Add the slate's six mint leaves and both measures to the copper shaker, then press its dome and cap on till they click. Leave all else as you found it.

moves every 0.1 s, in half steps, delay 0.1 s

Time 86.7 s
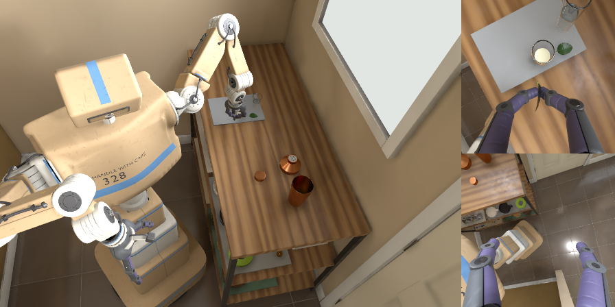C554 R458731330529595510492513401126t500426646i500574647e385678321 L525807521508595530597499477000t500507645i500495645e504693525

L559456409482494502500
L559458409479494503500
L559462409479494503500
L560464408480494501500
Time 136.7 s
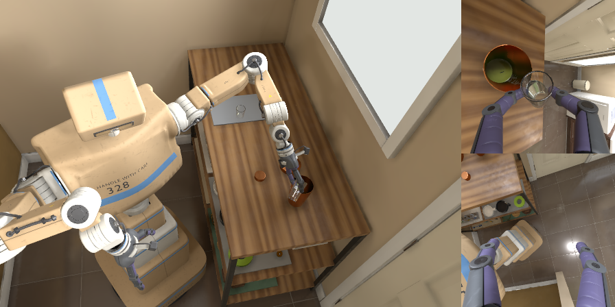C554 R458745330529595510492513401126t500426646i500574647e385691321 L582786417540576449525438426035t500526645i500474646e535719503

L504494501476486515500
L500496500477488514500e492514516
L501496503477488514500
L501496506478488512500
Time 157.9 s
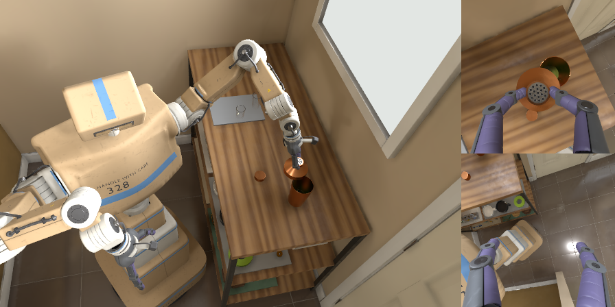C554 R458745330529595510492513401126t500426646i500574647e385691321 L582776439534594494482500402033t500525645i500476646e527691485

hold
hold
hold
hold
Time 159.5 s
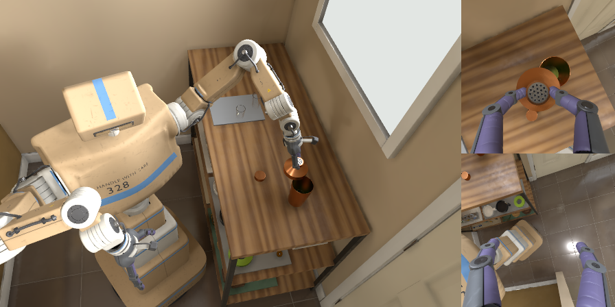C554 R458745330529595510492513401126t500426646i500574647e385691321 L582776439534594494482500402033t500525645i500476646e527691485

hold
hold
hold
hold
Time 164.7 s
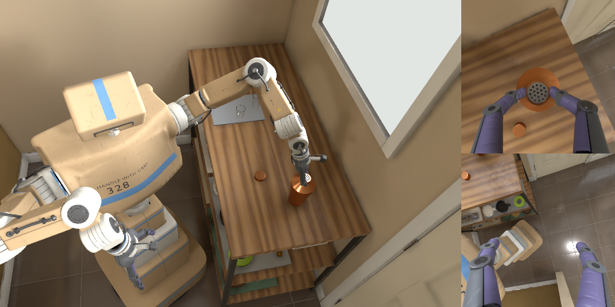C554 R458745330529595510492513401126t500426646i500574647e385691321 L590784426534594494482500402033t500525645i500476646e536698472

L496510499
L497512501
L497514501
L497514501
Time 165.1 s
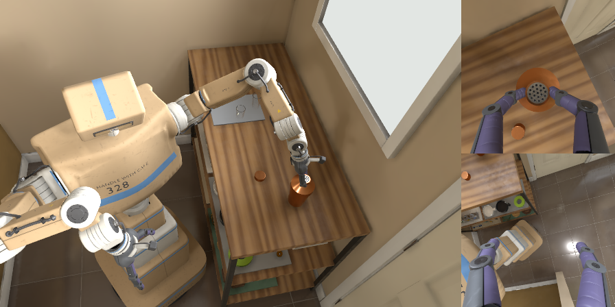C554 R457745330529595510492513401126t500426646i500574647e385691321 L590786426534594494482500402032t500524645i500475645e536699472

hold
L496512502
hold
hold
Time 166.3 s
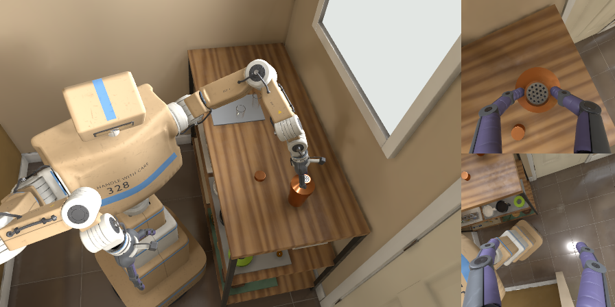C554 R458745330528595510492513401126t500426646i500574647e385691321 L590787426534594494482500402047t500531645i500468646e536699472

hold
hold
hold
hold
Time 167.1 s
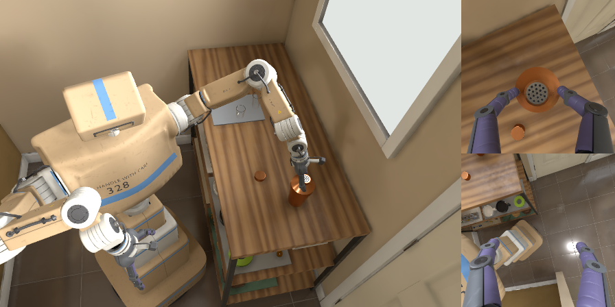C554 R458745330529595510492513401126t500426646i500574647e385691321 L590787426534594494482500402064t500541646i500460647e536699472

hold
hold
hold
hold
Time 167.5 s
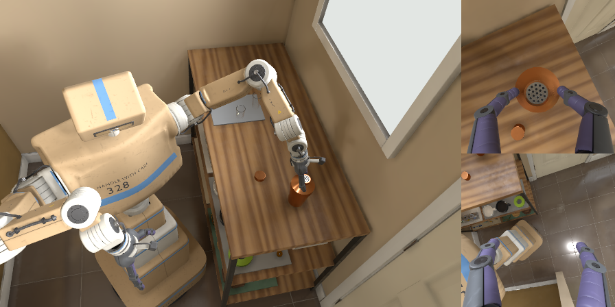C554 R458745330529595510492513401126t500426646i500574647e385691321 L590787426534594494482500402064t500541646i500460647e536699472

hold
hold
hold
hold
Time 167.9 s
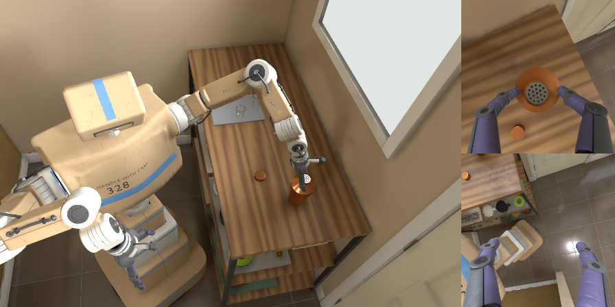C554 R458745330529595510492513401126t500426646i500574647e385691321 L590787426534594494482500402064t500541646i500460647e536699472

hold
hold
hold
hold
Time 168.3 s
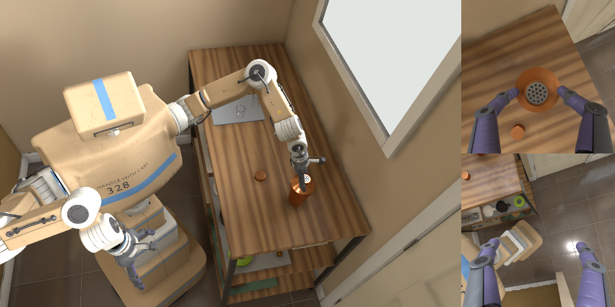C554 R458745330529595510492513401126t500426646i500574647e385691321 L590787426534594494482500402064t500541646i500460647e536699472

hold
hold
hold
hold
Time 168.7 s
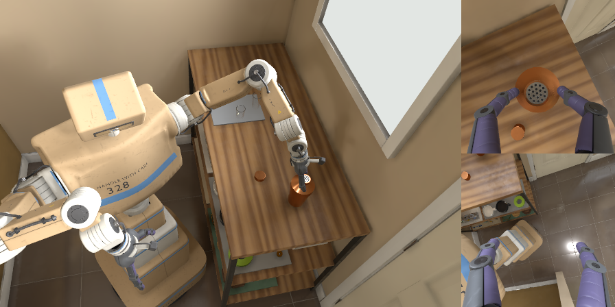C554 R458745330529595510492513401126t500426646i500574647e385691321 L590787426534594494482500402064t500541646i500460647e536699472

hold
hold
hold
hold
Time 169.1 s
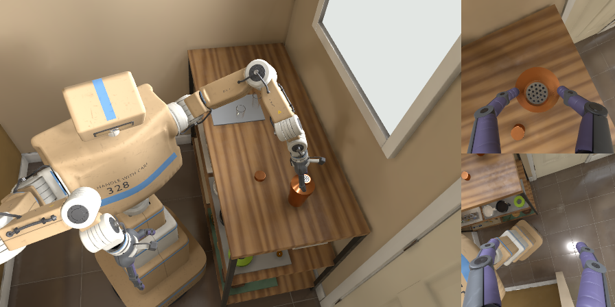C554 R458745330529595510492513401126t500426646i500574647e385691321 L590787426534594494482500402064t500541646i500460647e536699472

hold
hold
hold
hold
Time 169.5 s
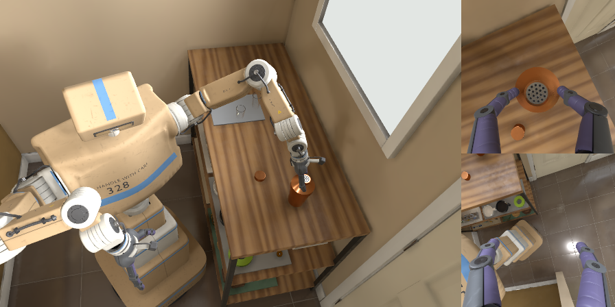C554 R458745330529595510492513401126t500426646i500574647e385691321 L590787426534594494482500402064t500541646i500460647e536699472

hold
hold
hold
hold
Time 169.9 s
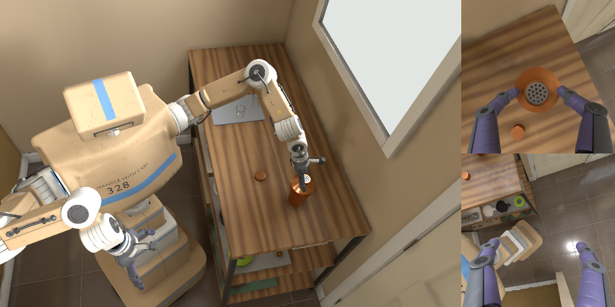C554 R458745330529595510492513401126t500426646i500574647e385691321 L590787426534594494482500402064t500541646i500460647e536699472

hold
hold
hold
hold
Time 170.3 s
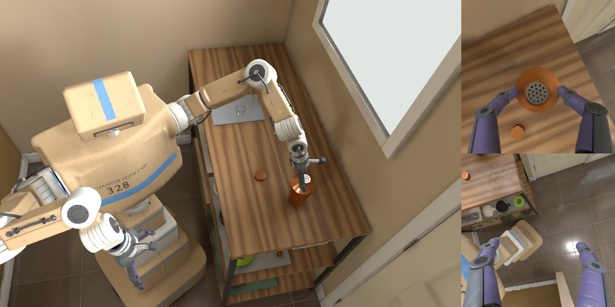C554 R458745330529595510492513401126t500426646i500574647e385691321 L590787426534594494482500402064t500541646i500460647e536699472

hold
hold
hold
hold
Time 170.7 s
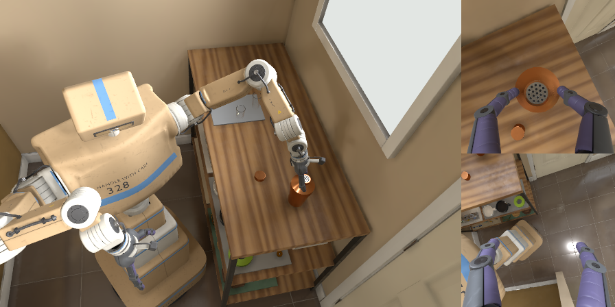C554 R458745330529595510492513401126t500426646i500574647e385691321 L590787426534594494482500402064t500541646i500460647e536699472

L477488514500494500500
L454484527499486502500
L431498541499476502500
L417518551499468504500
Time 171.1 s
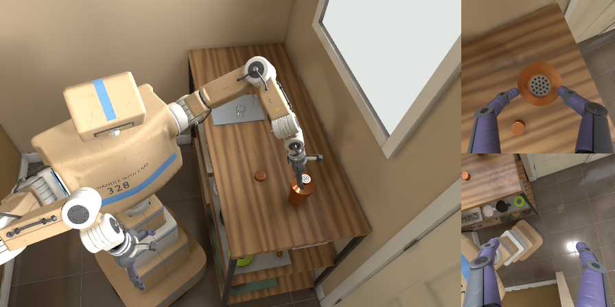C554 R458745330528595510492513401126t500426646i500574647e385691321 L587786428534594495485500401064t500541646i500460647e535698475

L415534554501462506500
L420544553501462506500
L423550552499462504500
L424556551499462504500
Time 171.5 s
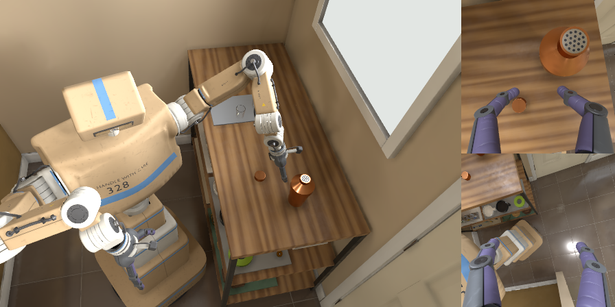C554 R458745330528595510492513401126t500426646i500574647e385691321 L569792439532595503511499401064t500541646i500460647e534699482

L430562550501462506500
L437566545501462506500
L451566535499466504500
L470558524499474504500
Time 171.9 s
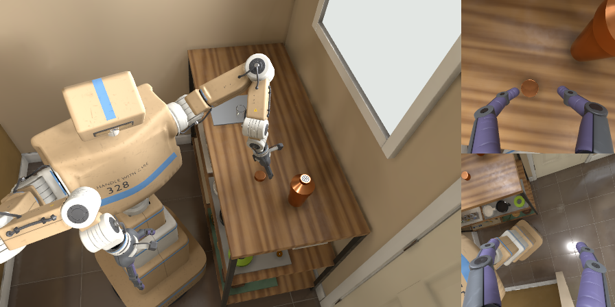C554 R458745330528595510492513401126t500426646i500574647e385691321 L555806449527596511538499408064t500541646i500460647e537704482

L484534513501486503500
hold
hold
hold
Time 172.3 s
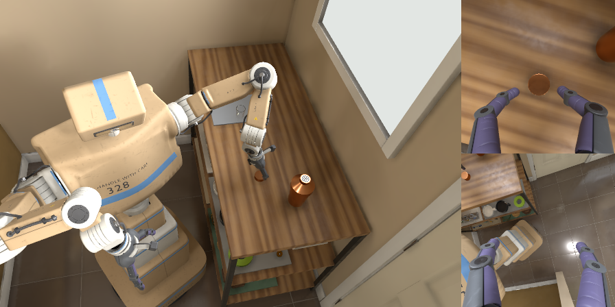C554 R458745330528595510492513401126t500426646i500574647e385691321 L551814453524596514549500413064t500541646i500460647e540708479

hold
hold
hold
hold
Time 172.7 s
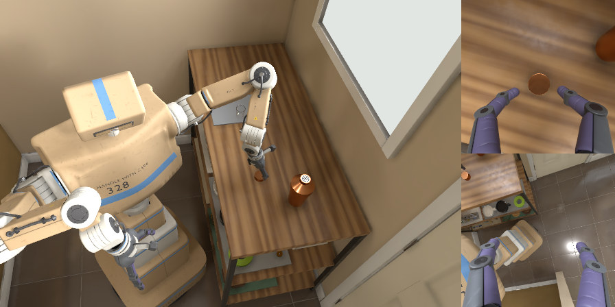C554 R458745330529595510492513401126t500426646i500574647e385691321 L551814453524596514549500413064t500541646i500460647e540708480

hold
hold
L503518502498500499500
L507540504
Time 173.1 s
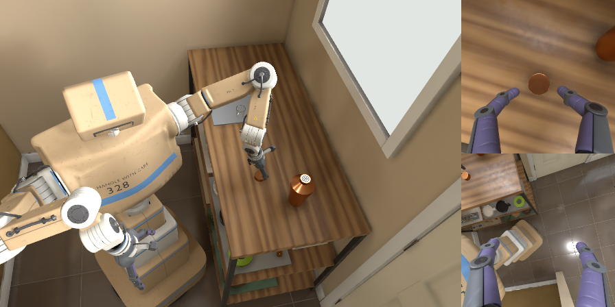C554 R458745330529595510492513401126t500426646i500574647e385691321 L551814453524596514549500413064t500541646i500460647e540708480

L508546505
L505538503
L499520502
L497504501
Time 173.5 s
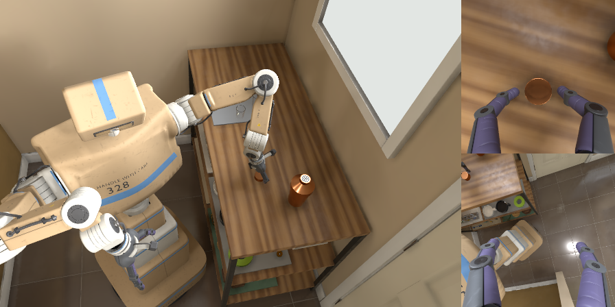C554 R458745330529595510492513401126t500426646i500574647e385691321 L553823453524596513549500413064t500541646i500460647e543714478

hold
hold
Lt500498500i500502499
Lt500495500i500505499
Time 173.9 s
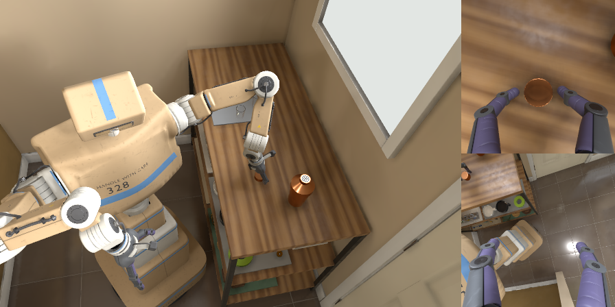C554 R458745330529595510492513401126t500426646i500574647e385691321 L553824453524596513549500413064t500541646i500460647e543715478

Li500505500
Lt500495500i500505500
Lt500495500i500505500
Lt500495500i500505500
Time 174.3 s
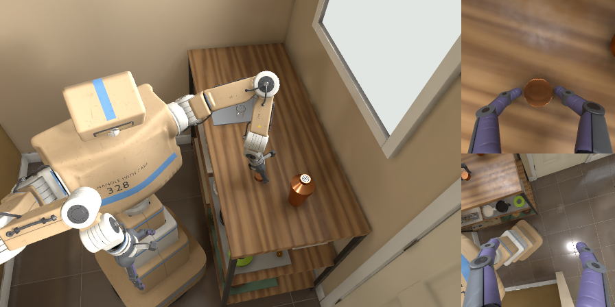C554 R458745330529595510492513401126t500426646i500574647e385691321 L553824453524596513549500413055t500536646i500464646e543715478

Lt500496500i500505500
Lt500495500i500505500
Lt500499500i500501500
Lt500490497i500515496
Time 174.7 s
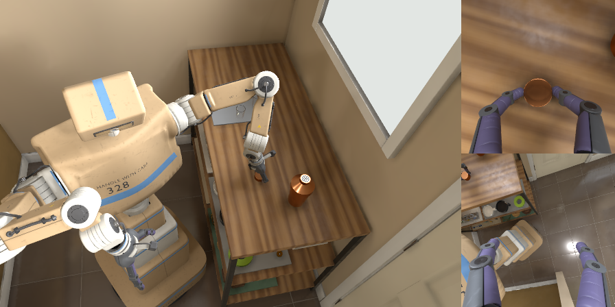C554 R458745330529595510492513401126t500426646i500574647e385691321 L553824453524596513549499413045t500531646i500469647e543715478

Lt500481494i500529490
Lt500475491i500536485
hold
Lt500475491i500536485
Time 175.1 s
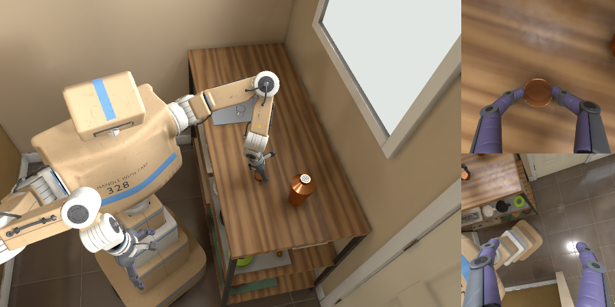C554 R458745330529595510492513401126t500426646i500574647e385691321 L553824453524596513549500413041t500529645i500472646e543715478

hold
hold
hold
hold
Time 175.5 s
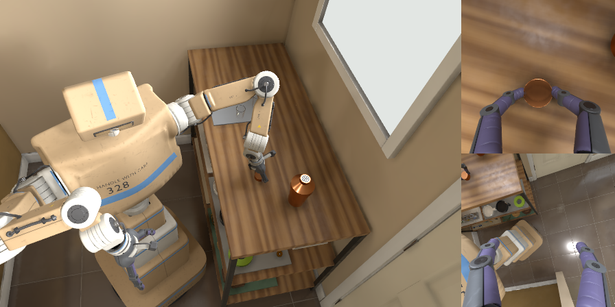C554 R458745330529595510492513401126t500426646i500574647e385691321 L553824453524596513549500413040t500528645i500472646e543715478

L506468494500504500500
L517440489500510500500
L534418481500520500500
L545412475500532500500
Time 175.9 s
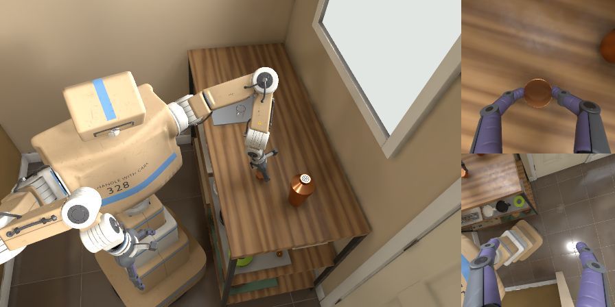C554 R458745330528595510492513401126t500426646i500574647e385691321 L555818452525596512546499411040t500528645i500472646e542711480

L555408471500538500500e475468527
L556412469501538498500e480472516
L558412466501540498500
L560412467501540498500
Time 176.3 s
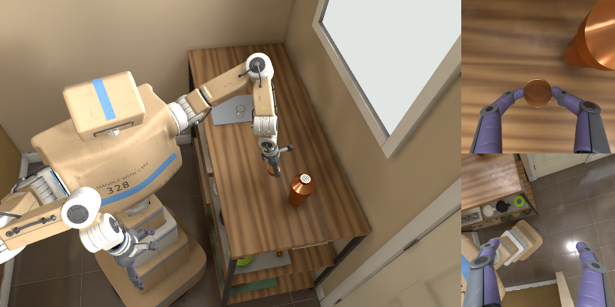C554 R458745330529595510492513401126t500426646i500574647e385691321 L566801446526596505522499403040t500528645i500472646e536704487

L561412465500540500500
L560416467500538500500
L553428470501534498500
L542442475501526498500
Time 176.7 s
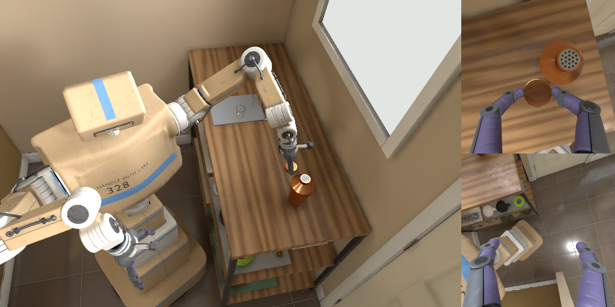C554 R458745330529595510492513401126t500426646i500574647e385691321 L579783439526596498494499400040t500528645i500472646e533698484

L521464485499514497500
L506484494499506497500
hold
hold
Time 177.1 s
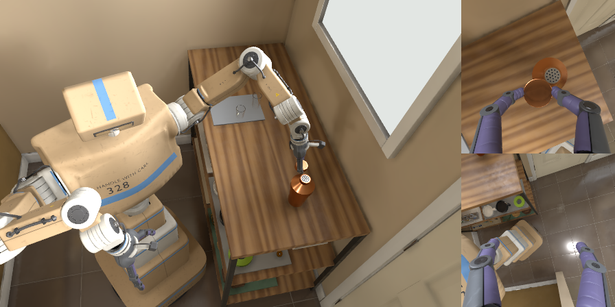C554 R458745330529595510492513401126t500426646i500574647e385691321 L585775435527596494481500402040t500528645i500472646e531695481

hold
hold
hold
hold
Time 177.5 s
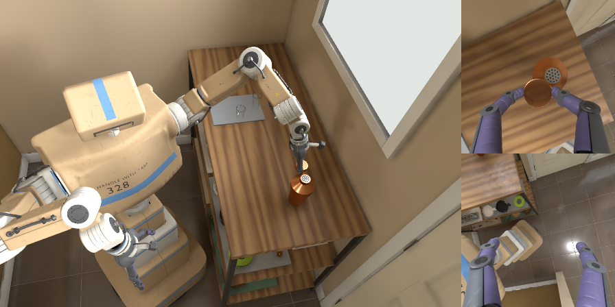C554 R458745330529595510492513401126t500426646i500574647e385691321 L585776435527596494481500402040t500528645i500472646e532695481

L496496502
L496498502
L496498502
hold
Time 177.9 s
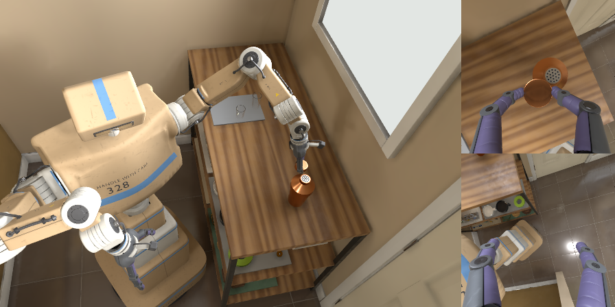C554 R458745330529595510492513401126t500426646i500574647e385691321 L585776435527596494481500402040t500528645i500472646e532695481

hold
hold
hold
hold
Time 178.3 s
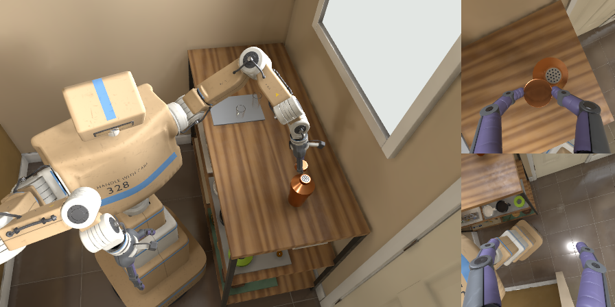C554 R458745330529595510492513401126t500426646i500574647e385691321 L585776436527596495481500402040t500528645i500472646e532695481

hold
hold
hold
hold
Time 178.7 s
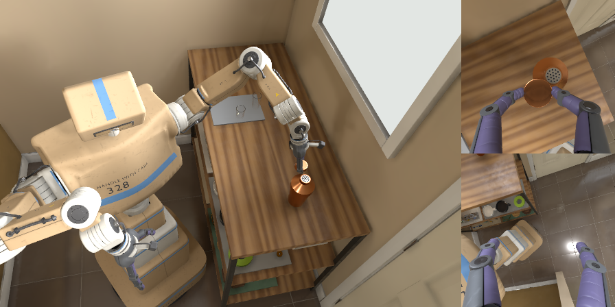C554 R458745330529595510492513401126t500426646i500574647e385691321 L585776436527596495481500402040t500528645i500472646e532695481

hold
hold
hold
hold
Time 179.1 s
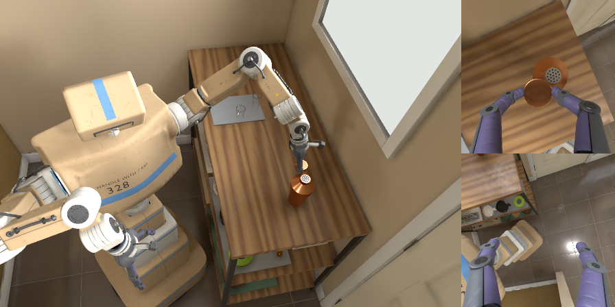C554 R458745330529595510492513401126t500426646i500574647e385691321 L585776436527596495481500402040t500528645i500472646e532695481

hold
hold
hold
hold
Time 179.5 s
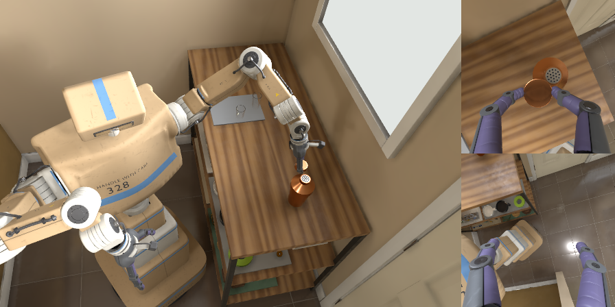C554 R458745330529595510492513401126t500426646i500574647e385691321 L585776436527596495481500402040t500528645i500472646e532695481

hold
hold
hold
hold
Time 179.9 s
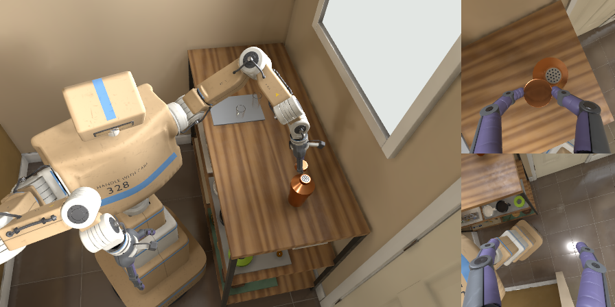C554 R458745330529595510492513401126t500426646i500574647e385691321 L585776436527596495481500402040t500528645i500472646e532695481

hold
hold
hold
hold
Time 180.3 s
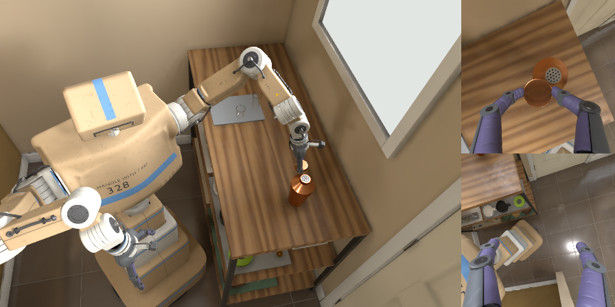C554 R458745330529595510492513401126t500426646i500574647e385691321 L585776436527596495481500402040t500528645i500472646e532695481

hold
hold
hold
hold
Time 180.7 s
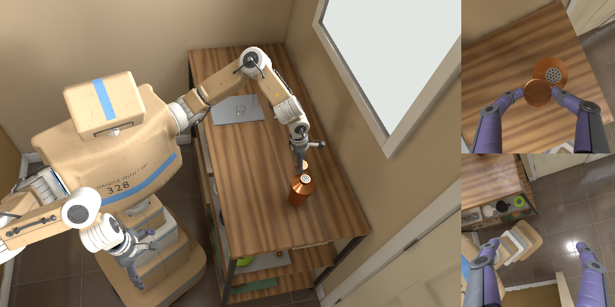C554 R458745330529595510492513401126t500426646i500574647e385691321 L585776436527596495481500402040t500528645i500472646e532695481

hold
hold
hold
hold
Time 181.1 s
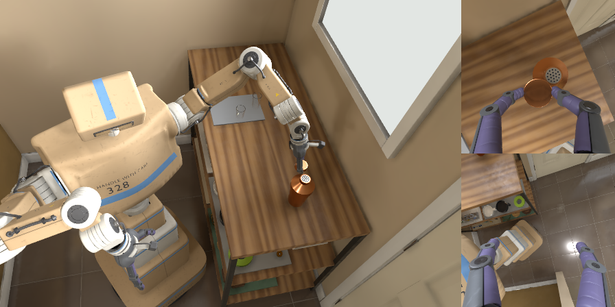C554 R458745330529595510492513401126t500426646i500574647e385691321 L585776436527596495481500402040t500528645i500472646e532695481

hold
hold
hold
hold
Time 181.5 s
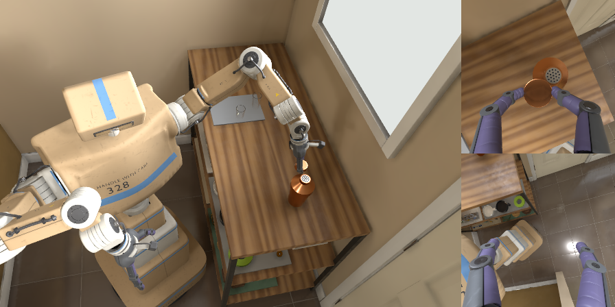C554 R458745330529595510492513401126t500426646i500574647e385691321 L585776436527596495481500402040t500528645i500472646e532695481

hold
hold
hold
hold
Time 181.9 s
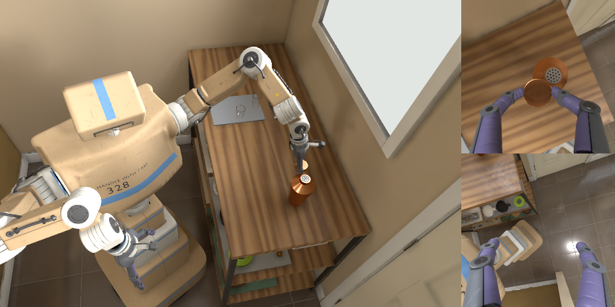C554 R458745330529595510492513401126t500426646i500574647e385691321 L585776436527596495481500402040t500528645i500472646e532695481

hold
hold
hold
hold
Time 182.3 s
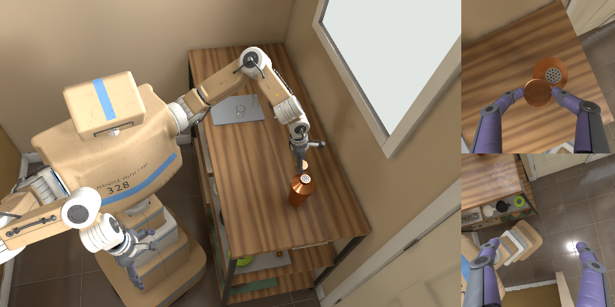C554 R458745330529595510492513401126t500426646i500574647e385691321 L585776436527596495481500402040t500528645i500472646e532695481

hold
hold
hold
hold
